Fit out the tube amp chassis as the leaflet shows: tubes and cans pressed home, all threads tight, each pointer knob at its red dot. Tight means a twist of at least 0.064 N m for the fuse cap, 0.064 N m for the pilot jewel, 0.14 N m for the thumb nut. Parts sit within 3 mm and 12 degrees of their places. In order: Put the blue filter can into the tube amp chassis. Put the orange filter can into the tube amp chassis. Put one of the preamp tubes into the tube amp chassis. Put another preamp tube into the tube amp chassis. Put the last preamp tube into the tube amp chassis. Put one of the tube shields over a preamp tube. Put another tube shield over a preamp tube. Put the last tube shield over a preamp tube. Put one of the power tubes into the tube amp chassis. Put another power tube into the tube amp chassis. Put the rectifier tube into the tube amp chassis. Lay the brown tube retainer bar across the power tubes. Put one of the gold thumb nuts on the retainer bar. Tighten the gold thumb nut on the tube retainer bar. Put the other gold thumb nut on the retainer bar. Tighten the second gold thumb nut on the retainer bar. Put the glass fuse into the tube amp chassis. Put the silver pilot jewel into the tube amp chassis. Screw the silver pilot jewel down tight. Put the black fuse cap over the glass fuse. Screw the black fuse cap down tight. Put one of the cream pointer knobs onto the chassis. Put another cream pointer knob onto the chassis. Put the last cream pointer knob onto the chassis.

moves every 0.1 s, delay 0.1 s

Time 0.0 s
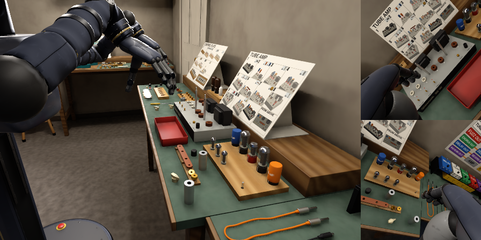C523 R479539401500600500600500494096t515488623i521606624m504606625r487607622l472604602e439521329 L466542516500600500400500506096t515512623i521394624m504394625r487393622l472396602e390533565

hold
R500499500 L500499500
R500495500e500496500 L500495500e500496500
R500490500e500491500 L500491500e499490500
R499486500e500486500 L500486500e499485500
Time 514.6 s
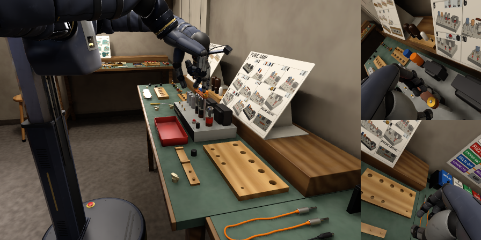C523 R506535397500600500600500506006t515532624i515562625m506543574r490540566l479539560e425493337 L525563489500600501483501401031t515476624i524430626m506430625r490460566l478461559e482496531

hold
hold
hold
L500500500
L500502499503500500500
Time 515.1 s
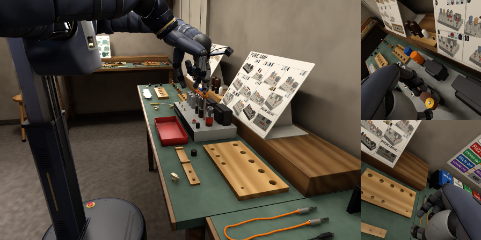C523 R505535397500600500600500506006t515532624i515562625m506543574r490540566l479539560e425493337 L525564490500600501485501401031t515476624i524430626m506430625r490460566l478461559e482497531

L500506498508500499500
L500509497509500499500e499513482
L500510498505500499500e499516491
L500508500
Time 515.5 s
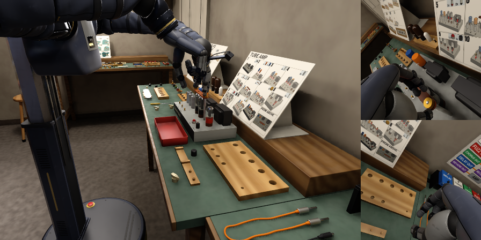C523 R505535397500600500600500506006t515532624i515562625m506543574r490540566l479539560e425493337 L526566489501600509485509402031t515476624i524430626m506430625r490460566l478461559e482500526

hold
hold
Lt500496500i500505500m500504500
Lt500495500i500506500m500505500
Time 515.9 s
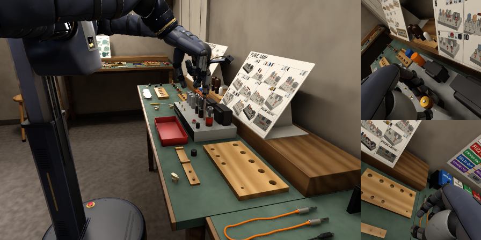C523 R506535397500600500600500506006t515532624i515562625m506543574r490540566l479539560e425493337 L526568489502599510485510402031t515476624i524430626m506430625r490460566l478461559e481502525

Li500506500m500505500
Lt500496500i500506500m500505500
Lt500496500i500506500m500505500
Li500506500m500505500
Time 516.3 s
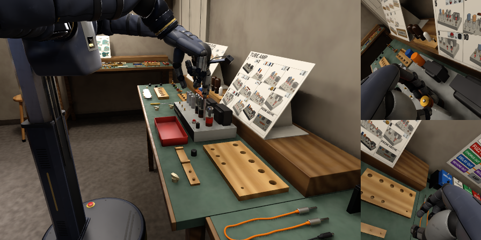C523 R506535397500600500600500506006t515532624i515562625m506543574r490540566l479539560e425493337 L526568489502599510485510402020t515471624i524437626m506436625r490460566l478461559e481502525

Lt500501500i500506500m500505500
Li499501499m500505500
L500500500500502500500m500503500
L499500500500509500500t501486496i498508497m500505497r500500499l501500499e501502506
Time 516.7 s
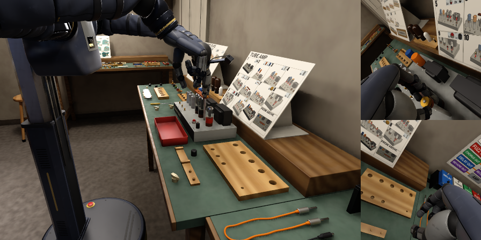C523 R506535397500600500600500506006t515532624i515562625m506543574r490540566l479539560e425493337 L526568489502599510485510402015t515471624i524441626m506441626r490460566l478461559e481502525

L499500500500516500500t502475492i498515495m499510494r500500497l501500497
L499500500500519500500t502475492i498515495m499511494
L500500500500520500500t501477492i497515495r500500497
L500500500500520500500m500509496r500500497l501500498
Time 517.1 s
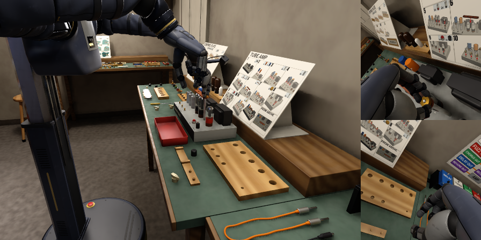C523 R506535397500600500600500506006t515532624i515562625m506543574r490540566l479539560e425493337 L526568489504599510467510406010t517468624i525442626m505444624r490460564l479461557e482501530

L500500500500520500500t500477491i496516494l501499498
L500500500500520500500t499474489i496518492m500510495r500500497l500499498
L501500500500520500500t498471487i495521491m500510494r500500497l500500498
L501500500500520500500t497470486i495522490m500510494l500500498
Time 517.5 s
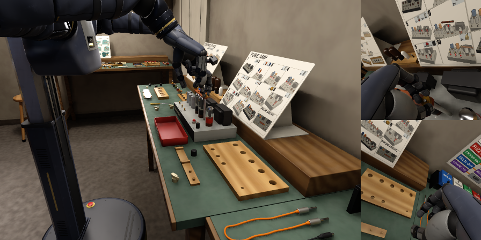C523 R505535397500600500600500506006t515532624i515562625m506543574r490540566l479539560e425493337 L525568490506599509441511420009t520467624i525441626m505445624r491460561l479460554e481499537

L501500500500520500500r499499497l500499498
L501500499499520500500t495471487i498524490m501509496
L501500499499520500500
L502500499500520500500t492472487i497525489m501507496r500499499l500499499
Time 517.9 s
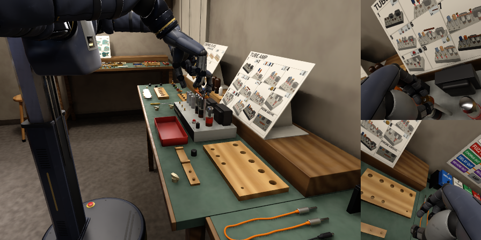C523 R505535397500600500600500506006t515532624i515562625m506543574r490540566l479539560e425493337 L525568490508599507420511441008t522466623i522439627m505447623r490459557l479459552e480496545

L502500498500520500500t491471487i493522490
L502500498499520500500t489471487m500505497r500498499
L501499498499519500500t488472487i494524489m500503498
L501499498499513499500t486472487i497526488
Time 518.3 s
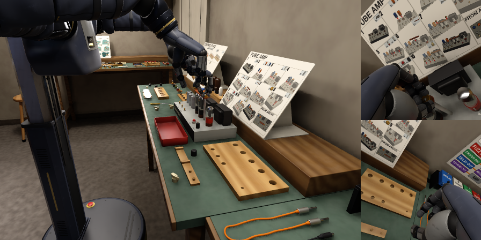C523 R505535397500600500600500506006t515532624i515562625m506543574r490540566l479539560e425493337 L525568490509599504406510466006t525465623i522439627m505449622r490458556l478458551e478495553

hold
Lt488473487i493525489m501502499
hold
Lt504484494i493517494m500504499
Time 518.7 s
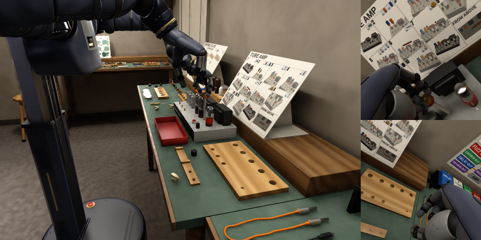C523 R505535397500600500600500506006t515532624i515562625m506543574r490540566l479539560e425493337 L525568490511599503403511477000t507459620i528441626m505449622r490457556l478458551e477494557

L499503498500500501500t504499500i500503499m500504498
Lt505510504i505490503m499504498
Lt504511504i505488503m499502498
Lt504510502i504487502m499500498
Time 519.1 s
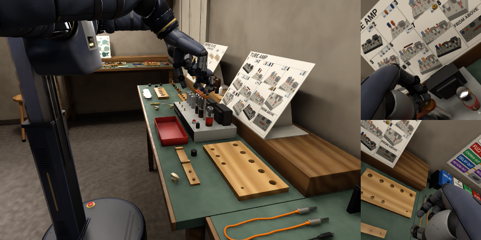C523 R506535397500600500600500506006t515532624i515562625m506543574r490540566l479539560e425493337 L526567490511599503403512477000t506456619i525449624m506445624r490457556l478458551e477494557

L500504498t502508501i503489501m500497499
Lt504516502i500487499m500486501r500500503l501502502e501498497
Lt506519503i497491500m501482502r500501504l501503503
Lt507517503i496495500m501486502r500502507l500502505
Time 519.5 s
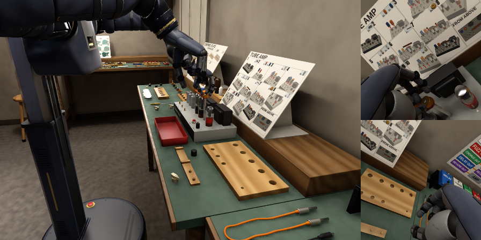C523 R506535397500600500600500506006t515532624i515562625m506543574r490540566l479539560e425492337 L526568490511599503403511478014t510468622i529434625m505442623r490457557l478459551e477493556

Lt503503501i496500500m501495501
Lt501497501m501501501r500500503l500500502
Lt499494500r500500502l501500502
Lr500500502
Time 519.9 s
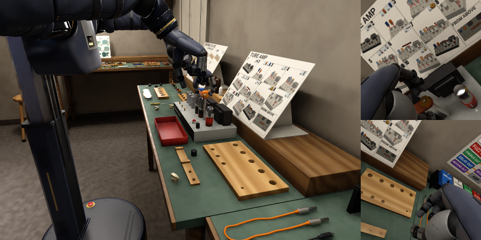C523 R505535397500600500600500506006t515532624i515562625m506543574r490540566l479539560e425492337 L526568489511599503403511477035t516479624i524430625m506429625r490459563l478461556e477493556

Ll500500502
Lr500500502l500500502
Lr500501501
Li500501500
L500499500
L500490500
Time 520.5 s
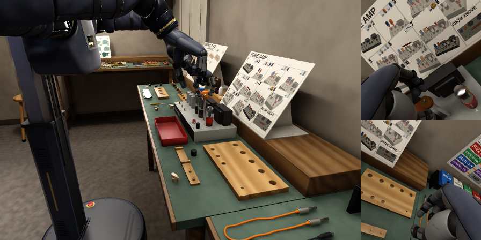C523 R506535397500600500600500506006t515532624i515562625m506543574r490540566l479539560e425492337 L526568489511599503403511477031t515476624i524430625m506430625r490460566l479461559e477493556

L500482500
L500485500
hold
hold
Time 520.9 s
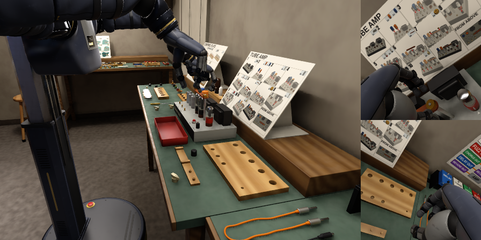C523 R505535397500600500600500506006t515532624i515562625m506543574r490540566l479539560e425492337 L526563489511599503403511477031t515476624i524431625m506430625r490460566l479461559e477491557

hold
Rt500498501i500502501m500500501
Rt500489502i500513502m499501509
Rt500475502i503527502m498514534
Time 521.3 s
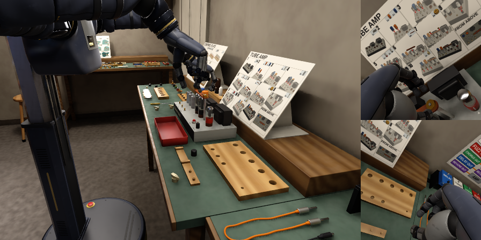C523 R506535397500600500600500506008t515530625i515564626m506543575r490540566l479539560e425492337 L526563489511599503403511477031t515476624i524431625m506430625r490460566l479461559e477491557

Rt500464499i506535499m499536547
Rt500467497i505528498m499558539
Ri506518497m502545518
Rm502530503
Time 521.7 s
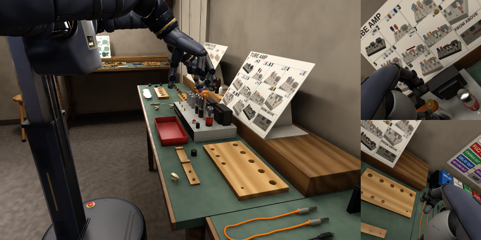C523 R506535397500600500600500506085t515493625i521600626m505587626r490540566l479539560e425492337 L526563489511599503403511477031t515476624i524431625m506430625r490460566l479461559e477491557

Rt500497499
hold
hold
hold
R501516511500504500500t500506502i500499500 L493494516500501501500
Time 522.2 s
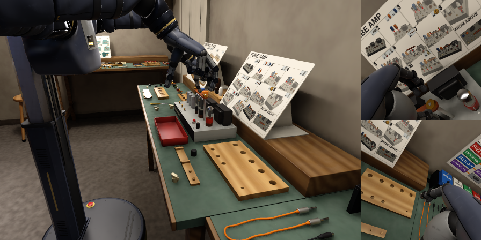C523 R506535397500600500600500506096t515488623i524604625m506606626r490540566l479539560e425492337 L526563489511599503403511477031t515476624i524431625m506430625r490460566l479461559e477491557

R503532522500508500500t500510503i500497501m500498500r500500499l500501498 L487488532500502501500e485486534
R504542531500511500500t500507501i500498500m500497500r500500501l500501500 L484484542499503502500
R505545533500512500500t500508500i500495500m500489500r500500501 L483483545499503502500
R505547533500513500500t500508499i500492499m500489500l500500501 L482482545499503502500
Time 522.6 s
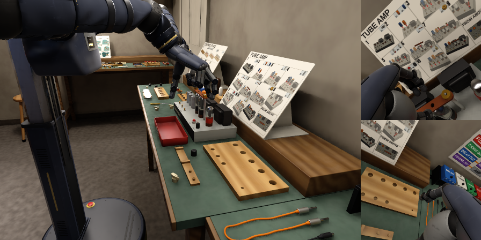C523 R507546404500600500600500496091t515496625i523600626m506604626r490540565l479539559e434494339 L521559500509600502403509480031t515476624i524431625m506430625r490460566l479461559e471487568

R505548532500513500500t500509499m500489499e549513526 L481482543500503502500e465488544
R506547531500513499500t500510500m500489500 L482482543500503502500e462489540
R506547531500513499500t500512500i501494499m500488500 L482482544500503503500e457492540
R505547533500512500500t500512500i500489500m500488500 L482483545500503503500e454496537
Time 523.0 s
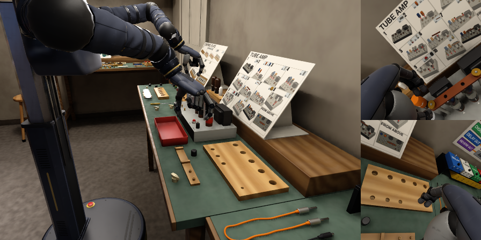C523 R509566418500600500597500477069t515506624i523591626m506590625r490540566l479539560e455499350 L513551519507600501402507484031t515476624i524431625m506430625r490460566l479461559e456482588

R505547532500512500500t500510500i500488500m500488500 L481483545500503502500e450499535
R505548528500511500500t500508500i500489500m500489500 L481482545500503502500
R504547523500509500500t500502500i500489500m500495500 L481482544500503502500
R502540514500506499500t500502500i500495500m500496500 L482482543500503502500
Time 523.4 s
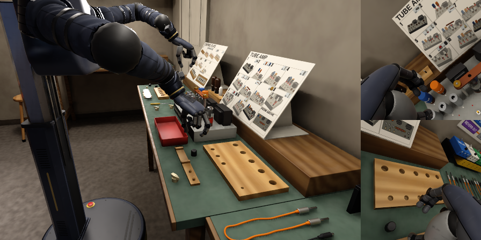C523 R511587432500600500592500461043t515519625i523579625m506575625r490540566l479539560e470512367 L505543538504600500401504488031t515476624i524431625m506430625r490460566l479461559e435482603

R501530506t500499500i500499500m500499500e504516514 L483482543500503502500
R500517501t500505499i500499499m500496499r500500498l500500499 L483483540500503502500
R500505499500500500500t500503500i500498500m500499500r499500500l500499500 L485486534500502502500
Rt500503500m500498500r500500499 L491492520
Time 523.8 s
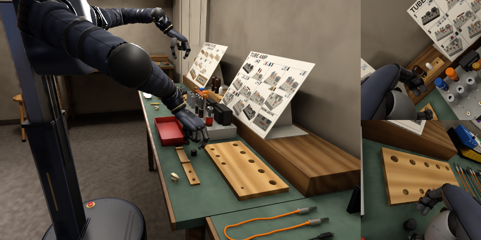C523 R512601435500600500590500456037t515521624i524573625m506571625r490540566l479539560e472520374 L497536557501600500400501493031t515476624i524431625m506430625r490460566l479461559e413488611

Rt500500501m500501500r500500501 L497497507
Ri500499500
hold
R500500500
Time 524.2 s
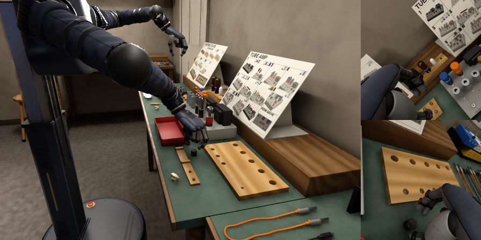C523 R512601435500600500590500456033t515523625i524571626m506571625r490540566l478539560e472520374 L495534562500600499400500494031t515476624i524431625m506430625r490460566l479461559e407490612

Rt500500499
R500500501
R500500501
L500500500
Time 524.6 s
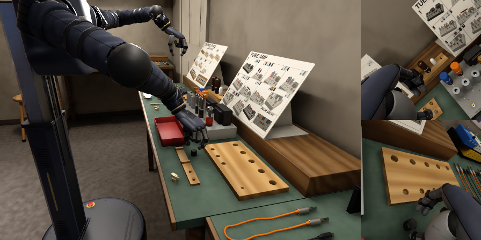C523 R512601435500600500590500456033t515523624i524571625m506571625r490540566l478539560e472520374 L495534562500600500400500493031t515476624i524431625m506430625r490460566l479461559e407490612

hold
R500499500
hold
R500504500
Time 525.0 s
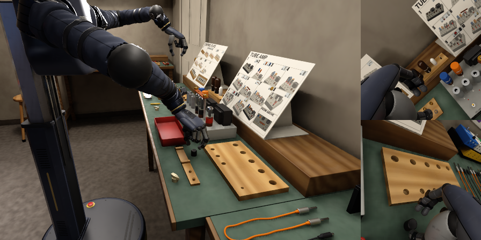C523 R512600436500600500590500456033t515523624i524571625m506571625r490540566l478539560e472520374 L495534562500600500400500493031t515476624i524431625m506430625r490460566l479461559e407490612

R499511499
R498516498
R499517498
R500513500
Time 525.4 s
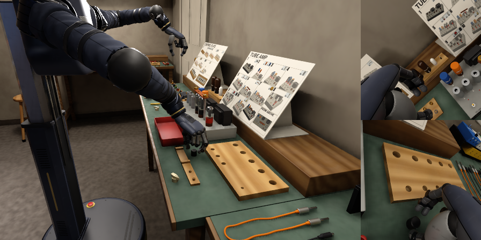C523 R512605435500600500590500456033t515523624i524571625m506571625r490540566l478539560e472523375 L495534562500600500400500493031t515476624i524431625m506430625r490460566l479461559e407490612

R500506500
hold
hold
Rt500504500i500495500m500496500
hold
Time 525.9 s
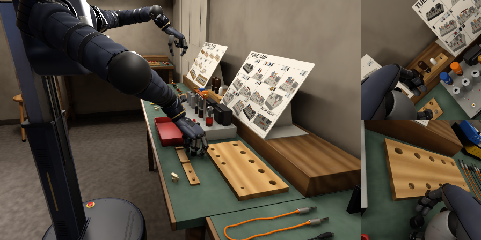C523 R512608435500600500590500456033t515523624i524571625m506571625r490540566l478539560e471524376 L495534562500600500400500493031t515476624i524431625m506430625r490460566l479461559e407490612

Ri500495500m500496500
Rt500503500i500495500m500496500
Rt500503500i500495500m500496500
Rt500503500i500495500m500496500
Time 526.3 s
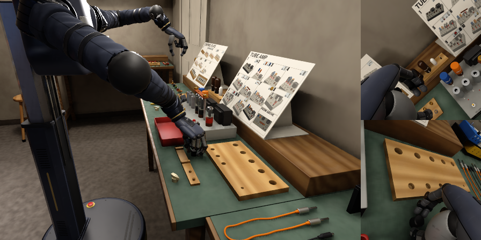C523 R512608435500600500590500456022t515527624i524564626m506566625r490540566l478539560e471524376 L495534562500600500400500493031t515476624i524431625m506430625r490460566l479461559e407490612

Rt500503500i500494500m500496500
Rt500504500i500494500m500496500
Rt500499500i500500499m500496500
Ri500501499m500495500
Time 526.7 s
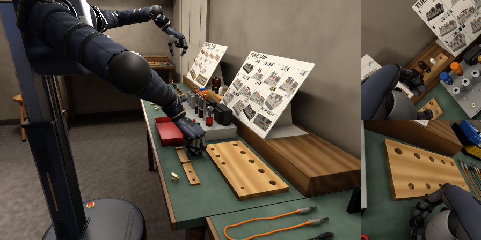C523 R512608435500600500590500456017t515529625i524559626m506561625r490540566l478539560e471524376 L495534562500600500400500493031t515476624i524431625m506430625r490460566l479461559e407490612

Rt501506498i499495498m500499499r500500499
Rt501513497i499492498m500498498r500500497l501501498
Rt501511498i499494499m500499499
R500496500t501512498i499494499m500497499r500500497l501501497
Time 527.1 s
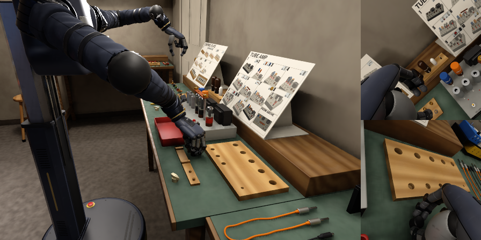C523 R512608435500600500590500456015t515529624i524559625m506560625r490540565l479539559e471524376 L495534562500600500400500493031t515476624i524431625m506430625r490460566l479461559e407490612

R500489500i499493498r500500497l501500497
R500487500t501510497m500495498r500500497
Rt501510497i498492497r500500497l500500498
R500498500t501511497r500500497l500500498
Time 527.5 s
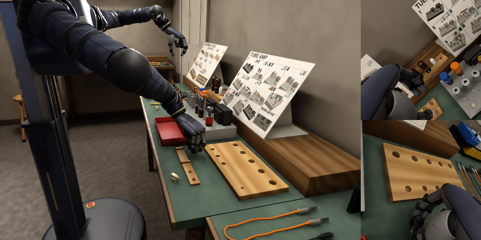C523 R512604435500600500590500456015t515530624i525558626m507561625r490540561l479539555e471523375 L495534562500600500400500493031t515476624i524431625m506430625r490460566l479461559e407490612

Rl500500498
Rt502512497m499496498r500501497l500501498
R500494502l500501498e503494500
R500483504t502513496e505489500
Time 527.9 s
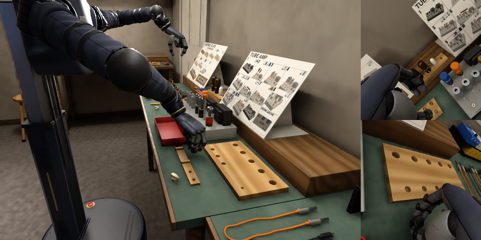C523 R512604435500600500590500456015t515530624i524558626m506560625r491541558l479540553e471523374 L495534562500600500400500493031t515476624i524431625m506430625r490460566l479461559e407490612

R502474514r499501499l500501499
R505471528i499492497l500501499
R507472540m500495498r499501499
R508475545t501513496i498491497r500501499e519496536
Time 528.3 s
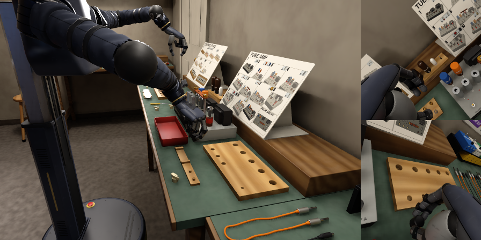C523 R513593443500600500590500456014t515530624i524558625m506560625r490542557l478541551e475519378 L494534562500600500400500493031t515476624i524431625m506430625r490460566l479461559e407490612

R507478546r500502499e518495538
R506480546t502514496e516495539
R505487538i498491497e511499534
R504501523e506501523
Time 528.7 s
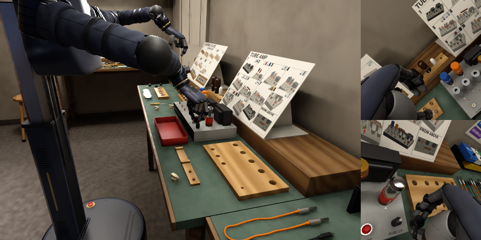C523 R516584463500600500590500456014t515530624i524558626m506560625r490543556l478542551e482517394 L495534562500600500400500493031t515476624i524431625m506430625r490460566l479461559e407490612

R503508510e502503512
R501505503e500503504
hold
hold
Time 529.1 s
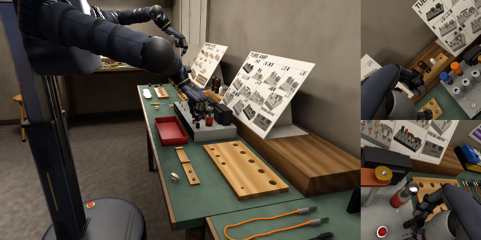C523 R517585467500600500590500456014t515530624i524558626m506560625r490543556l478542551e484518401 L495534562500600500400500493031t515476624i524431625m506430625r490460566l479461559e407490612

hold
R501505500
R502509499
R502509499
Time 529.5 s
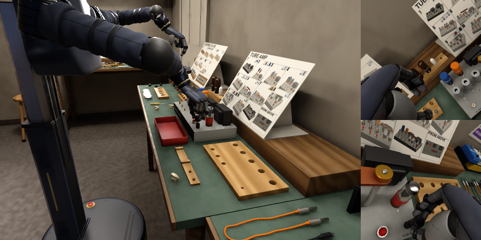C523 R517587467500600500590500456014t515530624i524558626m506560625r490543556l478542551e484519401 L495534562500600500400500493031t515476624i524431625m506430625r490460566l479461559e407490612

R501506499
R500505500
R500505500
R500505500
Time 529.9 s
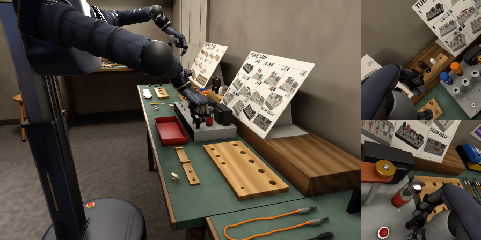C523 R518589467500600500590500456014t515530624i524558626m506560625r490544556l478542551e483520401 L494534562500600500400500493031t515476624i524431625m506430625r490460566l479461559e407490612

hold
hold
R500502499500517500500
R501502499500534500500e500513526
R501502500500541500500
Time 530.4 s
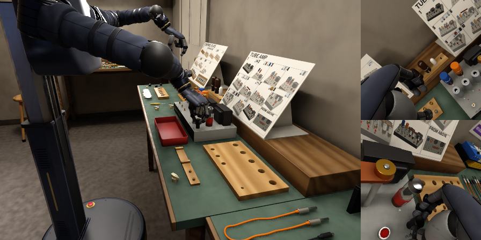C523 R518590467501600500585500448014t515530624i524558625m506560625r490544556l478542551e483522403 L494534562500600500400500493031t515476624i524431625m506430625r490460566l479461559e407490612

R500502500500542500500
R500501500500542501500e496513530
R500501500500542501500
R500502500500542500500e500499528
